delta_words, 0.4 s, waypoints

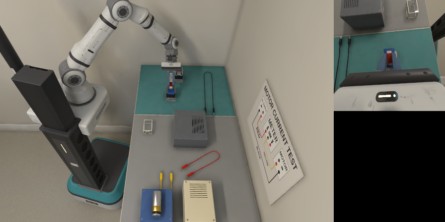R 36 929 987, 0 81 -59, -100 1 1, 15. Base. Camera 1045, 1 77 64, 100 -1 0

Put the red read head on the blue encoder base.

R down 7 near 27 tipright 3 close 15 B500500500
